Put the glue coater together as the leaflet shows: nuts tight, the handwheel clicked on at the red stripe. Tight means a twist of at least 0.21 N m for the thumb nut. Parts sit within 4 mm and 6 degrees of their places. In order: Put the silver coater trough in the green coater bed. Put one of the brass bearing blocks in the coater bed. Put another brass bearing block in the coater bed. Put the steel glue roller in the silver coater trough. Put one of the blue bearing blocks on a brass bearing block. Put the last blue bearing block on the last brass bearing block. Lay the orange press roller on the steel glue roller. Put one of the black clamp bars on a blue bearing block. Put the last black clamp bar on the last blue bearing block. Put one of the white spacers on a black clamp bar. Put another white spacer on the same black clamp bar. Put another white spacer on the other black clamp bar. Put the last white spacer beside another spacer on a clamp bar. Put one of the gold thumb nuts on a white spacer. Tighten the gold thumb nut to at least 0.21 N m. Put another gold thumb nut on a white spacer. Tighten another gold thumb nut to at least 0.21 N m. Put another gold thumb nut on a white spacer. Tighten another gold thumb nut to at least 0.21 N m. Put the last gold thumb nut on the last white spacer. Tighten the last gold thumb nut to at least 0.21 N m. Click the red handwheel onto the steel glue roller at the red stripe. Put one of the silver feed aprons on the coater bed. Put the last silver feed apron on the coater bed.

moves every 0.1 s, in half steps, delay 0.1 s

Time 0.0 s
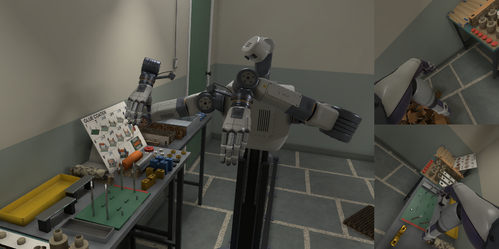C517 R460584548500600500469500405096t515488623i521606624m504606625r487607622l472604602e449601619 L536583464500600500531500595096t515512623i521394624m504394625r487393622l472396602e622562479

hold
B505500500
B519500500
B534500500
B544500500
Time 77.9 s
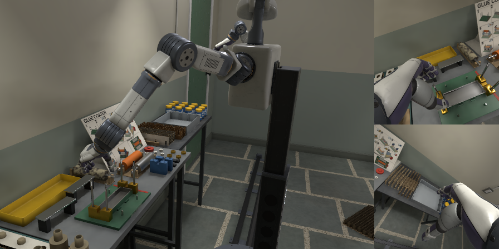C517 R551541730500600500408500540096t515488623i521606624m504606625r487607622l472604602e623557735 L429615504511592537595501470064t515495625i521416625m504415625r488415622l473417611e496508493

L526496598486500508500t500499500i500501500l499495498
L526496598484500507500t500494500i500503500m500502500l499497498
L524496602484500507500t501483498i500508499m500505499l499497498
L524498605486500508500t500499500i500499500m500501500l499498498
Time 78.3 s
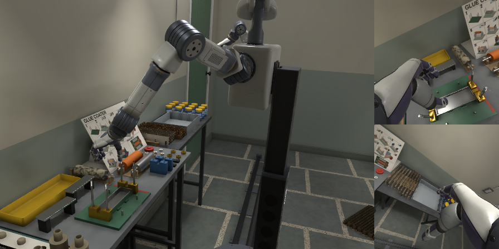C517 R551541730500600500408500540096t515488623i521606624m504606625r487607622l472604602e623557735 L434614524505596527595503470055t515489625i521420625m504418625r488416622l473417611e503505489

L526498604486500508500t500504500i500496500m500498500l499497498e546580444
L524496605484500507500l500501499e534602452
L521498599486500508500l500498499e522622468
L517502584486498508500e524654479
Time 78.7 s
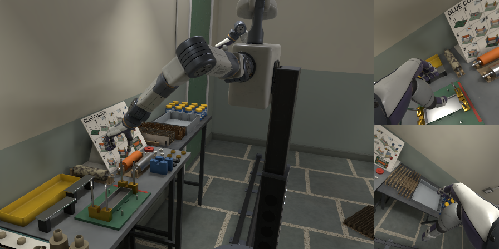C517 R551541730500600500408500540096t515488623i521606624m504606625r487607622l472604602e623557734 L439613546500599516595505469056t515489624i521418625m504417625r488416622l473416609e510525480

L516504579490498507500e527686499
L519506591493500504500e515688527
L520510598496500504500e495660552
L523514604
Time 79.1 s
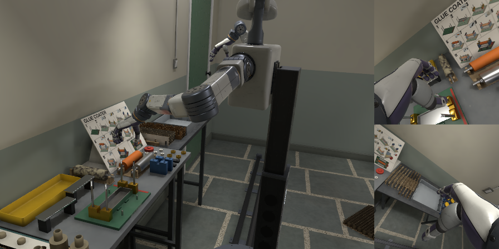C517 R551541730500600500408500540096t515488623i521606624m504606625r487607622l472604602e622557734 L443614564495599510595508470057t515489624i521418625m504417625r488416622l473414609e513562484

L524516605497500503500
L523512606496500504500
L521512602497500506500
L523512601499500504500
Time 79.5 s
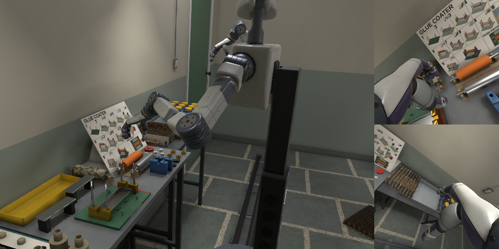C517 R551541730500600500408500540096t515488623i521606624m504606625r487607622l472604602e623557735 L447616586492599507595510470057t515489624i521418625m504417625r488416622l473414609e508584502

L524522596499500504500
L526540587499500504500
L523560570496500504500
L519574545e518534538
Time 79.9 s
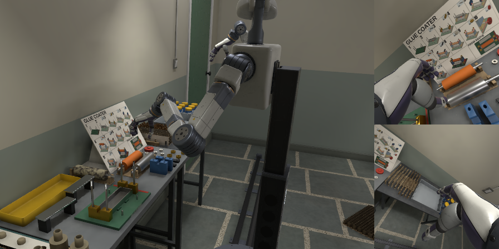C517 R551541730500600500408500540096t515488623i521606624m504606625r487607622l472604602e623557735 L452623606489599506594512469057t515489624i521418625m504417625r488416622l473414609e507597519

L515580524499500504500e524524519
L508578511e524520510
L504568507e520516509
L499556504
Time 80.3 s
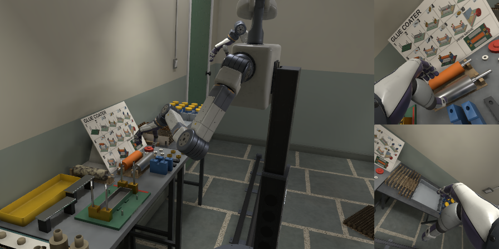C517 R551541730500600500408500540096t515488623i521606624m504606625r487607622l472604602e623557735 L455639611487599504594514469057t515489624i521418625m504417625r488416622l473414609e512601522

L496544504
L496532504
L497518500
L499508499
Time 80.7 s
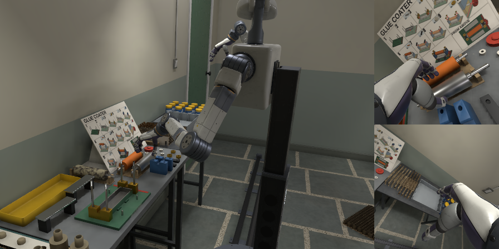C517 R551541730500600500408500540096t515488623i521606624m504606625r487607622l472604602e623557735 L454647612487599505594514469057t515489624i521418625m504417625r488416622l473414609e513603523

hold
hold
hold
L500504503
L500510503
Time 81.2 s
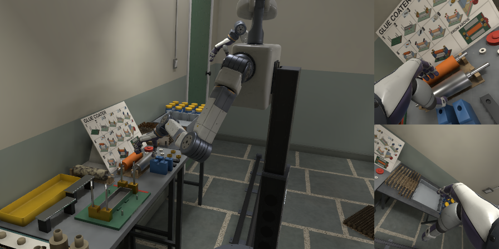C517 R551541730500600500408500540096t515488623i521606624m504606625r487607622l472604602e623557735 L454648611487599505594514469057t515489624i521418625m504417625r488416622l473414609e513603523

L497516503
L497520503
L496524504
L494526503
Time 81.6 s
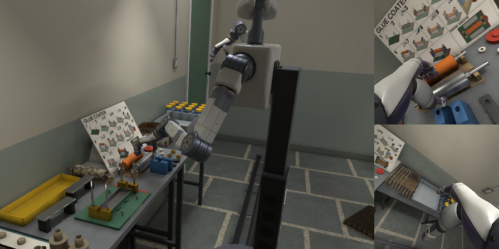C517 R551541730500600500408500540096t515488623i521606624m504606625r487607622l472604602e623557735 L453652612487599505594514469057t515489624i521418625m504417625r488416622l473414609e514604525

L496526501
L497524500
L497524500
L496520501
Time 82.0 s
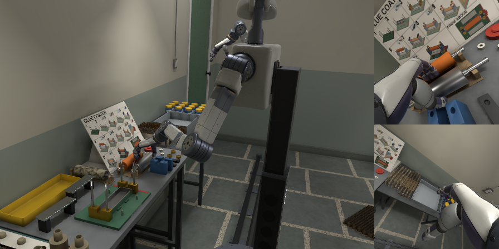C517 R551541730500600500408500540096t515488623i521606624m504606625r487607622l472604602e623557735 L452657612487599505594514469057t515489624i521418625m504417625r488416622l473414609e515605526

L497514500
L500510500
L500506500
hold
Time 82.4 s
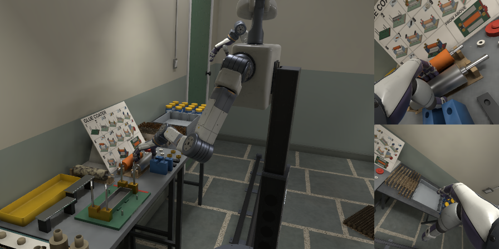C517 R551541730500600500408500540096t515488623i521606624m504606625r487607622l472604602e623557735 L452660613487599505594514469057t515489624i521418625m504417625r488416622l473414609e516605527

hold
hold
L500500500t500489500i500511500m500511500r500512500l500512500
L500502500t500495500i500503500m500501500r500506500l500506500
Lt501484498i500508500m500503500r500505500l500505500
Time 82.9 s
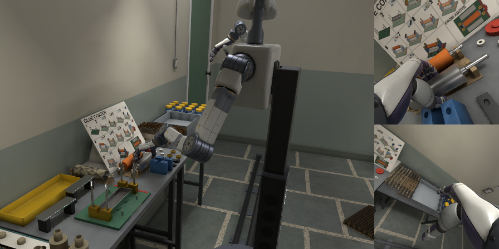C517 R551541730500600500408500540096t515488623i521606624m504606625r487607622l472604602e623557735 L452660613487599505594514469047t515484625i521423625m504422625r488423622l473422609e516605527

Lt502474494i500512498m500504499r500504499
Lt502467491i500517497m500508499r500505499l500501500
L500500500t502470491m500507498r500506499
Lt503467490i499521496m500510498l500504500
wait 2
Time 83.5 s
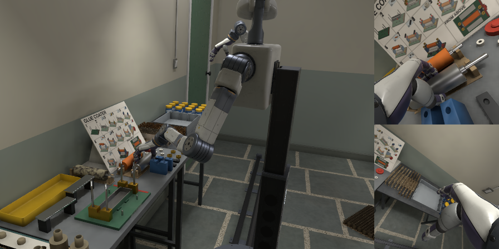C517 R551541730500600500408500540096t515488623i521606624m504606625r487607622l472604602e623557735 L452660613487599505594514469043t515481624i520423626m504423625r487422622l472425609e516605527

L500498500l500502500
L500494500t502469491i500519496
L500490500499498501500t502470491i500518496m500508498
L500484500t502471492e492494497
L500478500t502472492i500517496e490492496
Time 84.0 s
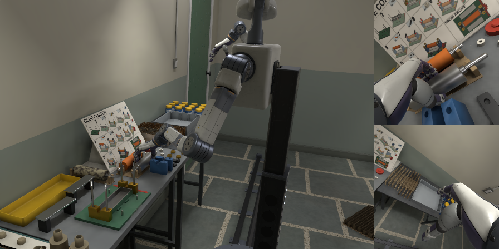C517 R551541730500600500408500540096t515488623i521606624m504606625r487607622l472604602e622557735 L452659612487599504594514470043t516482624i521423626m504423625r487423622l472426609e515605527

L500474500t501473493i500516497m501507499l500502500
L503466503l500501500
L501462504t500474493i500515497r501504499
L500462503l500499500
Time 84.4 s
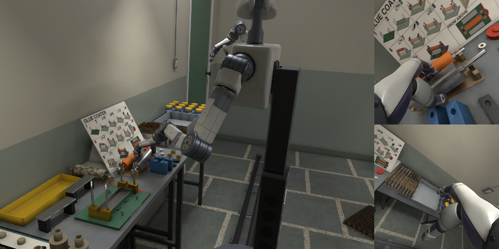C517 R551541730500600500408500540096t515488623i521606624m504606625r487607622l472604602e622557734 L452654613487599504594514470043t516482624i521423626m504423626r487424621l472428609e514604526

L501466501
L500466500t500475494r500502500
L500468500
L501476499t500476494i499515497
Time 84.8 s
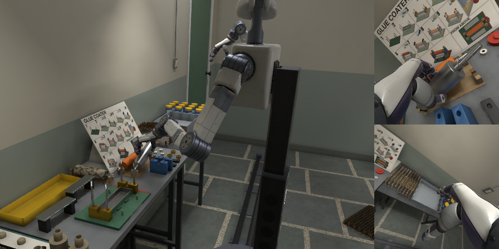C517 R551541730500600500408500540096t515488623i521606624m504606625r487607622l472604602e622557734 L452648613487599504594514470043t516482625i521423626m504423626r488426621l472427609e513603525

L501484499m500506498r500502500
L500490500
hold
Lt500474494i500515497r500502500l500501500
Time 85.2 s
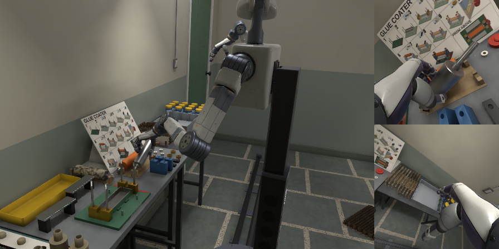C517 R551541730500600500408500540096t515488623i521606624m504606625r487607622l472604602e622557734 L452646613487599504594514470043t516482625i520423625m504423625r488427621l472427609e512603525

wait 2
L500500500
L501506501
L501512501
L501514501
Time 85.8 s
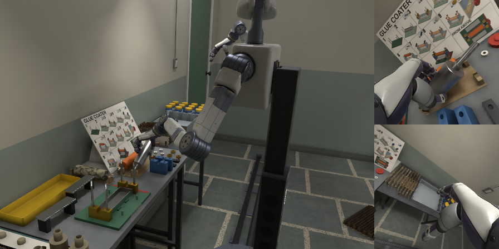C517 R551541730500600500408500540096t515488623i521606624m504606625r487607622l472604602e622557734 L452648613487599504594514470043t516482625i521423626m504423625r488427621l472428609e513603526

L501516499
L503518500500502497500
L501520501500502494500
L501520504499500493500
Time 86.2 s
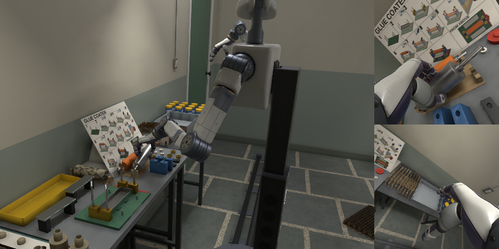C517 R551541730500600500408500540096t515488623i521606624m504606625r487607622l472604602e622557734 L452652613488599504594513469044t515482625i521423626m504423625r488426621l472428609e513604526

L501520504497500491500
L501520504497500491500
L501518504499500493500e491498508
L501514501e493500504
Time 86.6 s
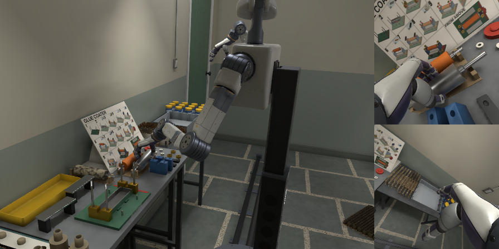C517 R551541730500600500408500540096t515488623i521606624m504606625r487607622l472604602e622557734 L452657614494600501595506469044t514482625i521423626m504423625r488425622l472428609e512604529

L500508500e499500501
L501510499
Lt502476494i500513498r500505499l500499500
hold
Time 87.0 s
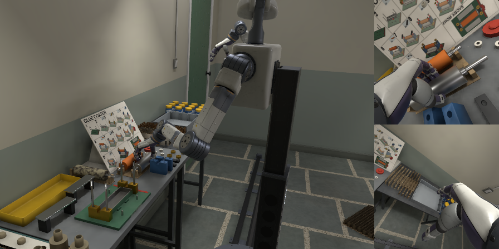C517 R552541730500600500408500540096t515488623i521606624m504606625r487607622l472604602e622557734 L452658614494600502595506469042t514481625i521424625m504424625r488425622l472428609e512604529

L501510499
Lt503474493i500514497
L499498501500500500500
hold
hold
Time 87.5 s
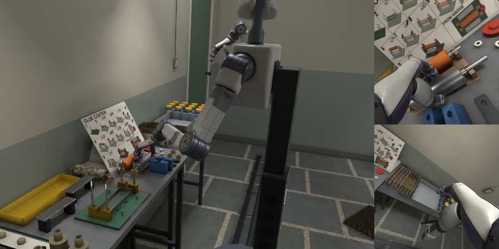C517 R551541730500600500408500540096t515488623i521606624m504606625r487607622l472604602e622557734 L452658614494600502595506469042t514482624i521425625m504424625r487425622l472427609e512604529

L500498500t503473493l500501500
hold
L500496500
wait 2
Lt504473493i499514497l500499500
L500500500t503479495i499511498m500504499r500503499
Lt501493499i500504500m500501500r500501500l500499500
Lt500501500i500499500m500499500r500499500
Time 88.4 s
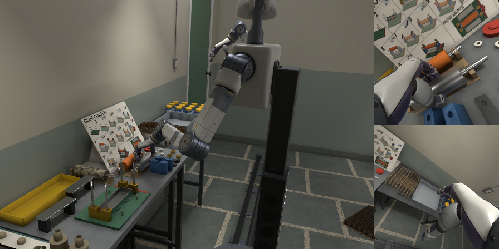C517 R551541730500600500408500540096t515488623i521606624m504606625r487607622l472604602e622557734 L452658614494600502595506469043t514482624i521425625m504424625r487425621l472427609e512604529

Lt500503500i500497500m500497500r500497500l500497500
Lt500505500i500495500m500495500r500495500l500495500
Lt500507500i500494500m500494500r500494500l500490500
Lt501504500i500497500m500497500
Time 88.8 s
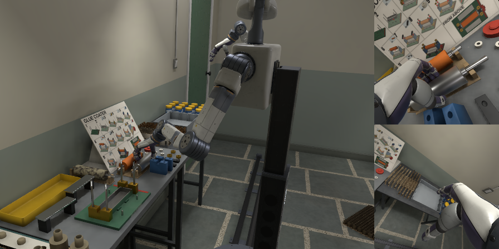C517 R551541730500600500408500540096t515488623i521606624m504606625r487607622l472604602e622557734 L452658614494600502595506469053t514488624i521419625m504419625r487420622l472421609e512604529

Lt501501500
L500502500l500498500
L501508496
L503514492
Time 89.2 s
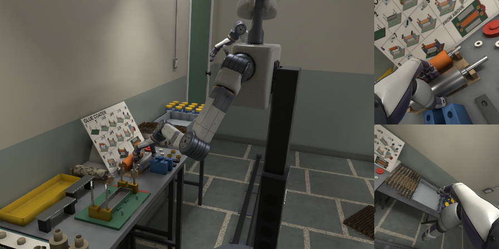C517 R551541730500600500408500540096t515488623i521606624m504606625r487607622l472604602e623557734 L452659614494600502595506469056t515489624i521418625m504418625r487418622l472415609e512604529

L502512490
L500506492501500504500
L501502493501500507500
L501500493503500509500
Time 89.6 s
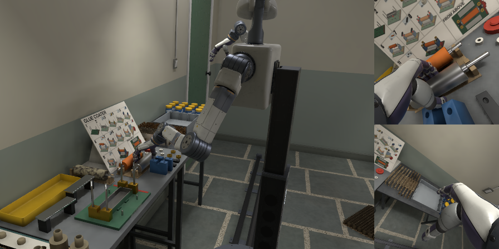C517 R551541730500600500408500540096t515488623i521606624m504606625r487607622l472604602e622557734 L453660612492600503595509469056t515489624i521418625m504418625r487418622l472415609e514604527

L501500496503500509500
L501500499503500506500
L500500500501500504500
hold
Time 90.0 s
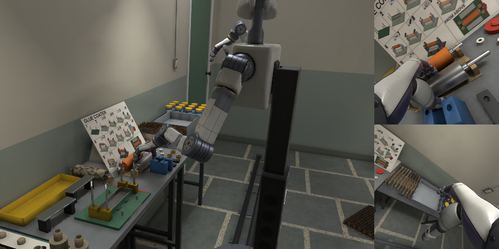C517 R551541730500600500408500540096t515488623i521606624m504606625r487607622l472604602e622557734 L452660612487599504594514469056t515489624i521418625m504418625r487418622l472415609e516605526

hold
hold
L499504501
L499506501
L499508501
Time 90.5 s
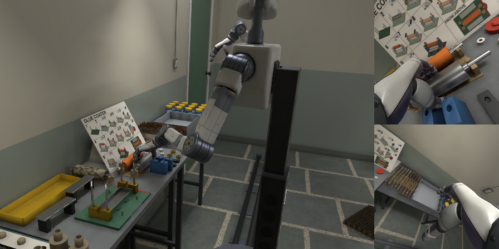C517 R551541730500600500408500540096t515488623i521606624m504606625r487607622l472604602e622557734 L452661612487599504594514469056t515489624i521418625m504418625r487418622l472415609e516605526

L497506500
hold
hold
hold
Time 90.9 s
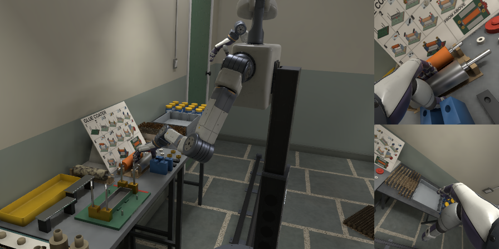C517 R551541730500600500408500540096t515488623i521606624m504606625r487607622l472604602e622557734 L452662612486599504594514469055t515489624i521418625m504419625r487418622l472415609e516605527

Lm499499501
hold
Lt500488500i500512500m500511500r500512500l500512500
Lm500512500
Lt500489500i500512500m500512500r500512500l500511500
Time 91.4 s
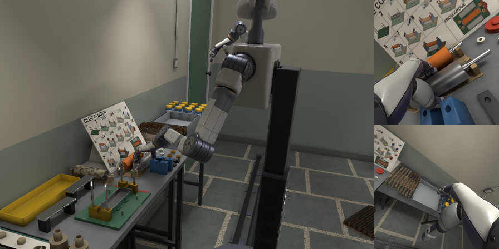C517 R551541730500600500408500540096t515488623i521606624m504606625r487607622l472604602e623557734 L452662612486599504594514469045t515483625i521423626m504423626r487423622l472422609e516605527

Lt500494499i500502499m500500499r500501499l500502500
Lt502479496i500507498m500502498r500503499
Lt503466490i499513496m500506497r501505499l500501500
Lt503466489i499517496m500509497r501505499
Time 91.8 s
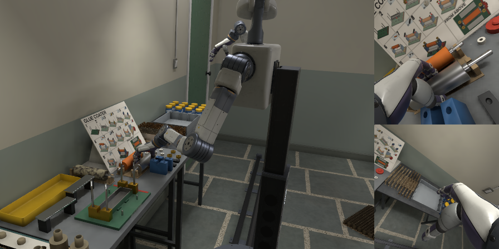C517 R551541730500600500408500540096t515488623i521606624m504606625r487607622l472604602e622557734 L452662612486599504594514469042t515482625i521425625m504425625r487425622l472426609e516605527

Lt503465489i499520496m500512497
Ll501502500
hold
Lm501511497
hold
L500496500
L501492501
L501488501
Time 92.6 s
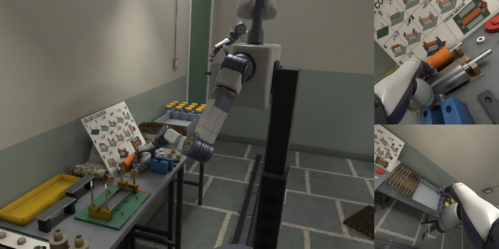C517 R551541730500600500408500540096t515488623i521606624m504606625r487607622l472604602e622557734 L452662612487599504594514468041t515481624i521425626m504425626r488425622l473425609e516605526

L503482500
L504476501
L504474501
L504472501
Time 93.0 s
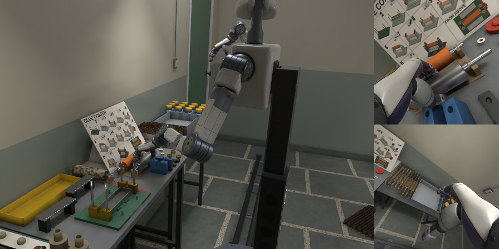C517 R551541730500600500408500540096t515488623i521606624m504606625r487607622l472604602e622557734 L452659612487599504594514468041t515481624i521426626m504425626r488424622l473426609e515605526

L503472500500498500500
L500472500
L499470499
L501472499
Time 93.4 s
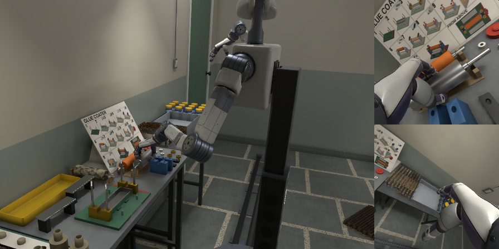C517 R551541730500600500408500540096t515488623i521606624m504606625r487607622l472604602e622557734 L452655612487599504594514469041t517482625i521426626m504426626r488425622l473427609e515604525

L503480500t500465489i500519495l499501500
L501486501
L500490500
hold
